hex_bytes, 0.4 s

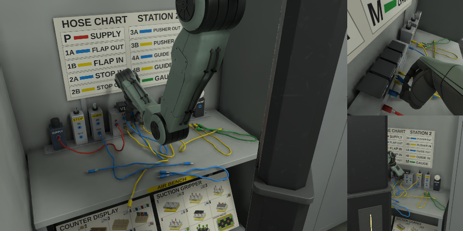R -178 648 1189, -42 89 15, 86 34 38, 0, tips 22 46 128, 25 65 130, 8 53 77, -13 50 69. Base. Camera 733, 0 46 89, 100 0 0

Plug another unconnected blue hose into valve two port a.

8A27D0828800800800FF68148457CB8177C17C68008037EE80081C7F2800800800
